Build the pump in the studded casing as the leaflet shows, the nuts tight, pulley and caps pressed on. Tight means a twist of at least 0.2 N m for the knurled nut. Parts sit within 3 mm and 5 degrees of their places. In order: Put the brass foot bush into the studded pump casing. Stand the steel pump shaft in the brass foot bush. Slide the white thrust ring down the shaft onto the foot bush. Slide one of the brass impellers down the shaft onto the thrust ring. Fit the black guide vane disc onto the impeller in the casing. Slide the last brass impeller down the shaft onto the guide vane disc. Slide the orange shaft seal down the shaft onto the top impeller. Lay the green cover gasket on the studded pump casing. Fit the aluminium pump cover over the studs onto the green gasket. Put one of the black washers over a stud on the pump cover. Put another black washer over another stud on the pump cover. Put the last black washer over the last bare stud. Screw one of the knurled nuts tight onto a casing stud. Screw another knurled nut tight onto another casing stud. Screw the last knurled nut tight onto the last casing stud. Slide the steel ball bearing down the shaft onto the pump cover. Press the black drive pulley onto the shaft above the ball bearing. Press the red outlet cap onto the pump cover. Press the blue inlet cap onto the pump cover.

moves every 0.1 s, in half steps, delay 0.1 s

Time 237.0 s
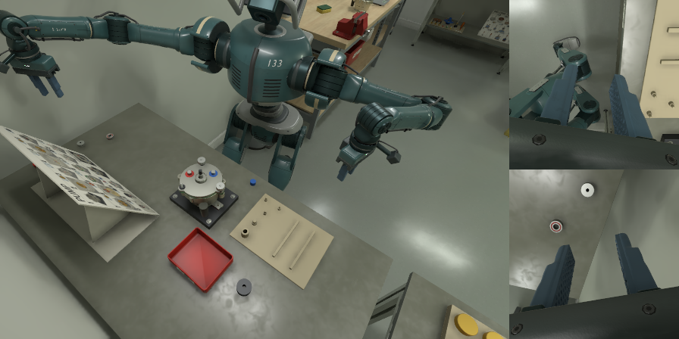C551 R343641433500600500400500502041e387610489 L578653370500600500423500436032e640620407

R500550492500428500500
R500556494500414500500
R502554493500408500500
R502554493500406500500
R502552493500406500500
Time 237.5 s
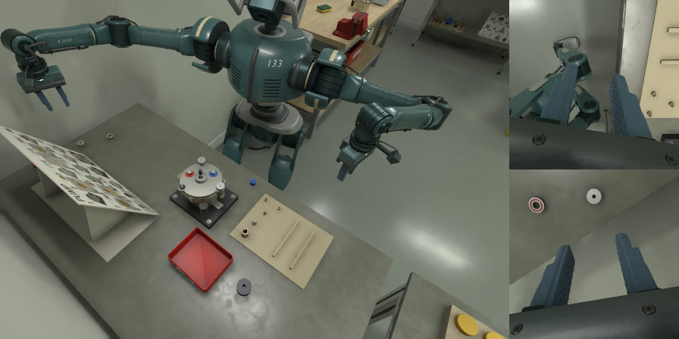C551 R343655431500600501426501433041e387613490 L578653370500600500423500436032e640620407

R502550493500406500500
R502550493500404500500
R502552491498406501500
R502554491498406501500
R500556494500406500500e499506498
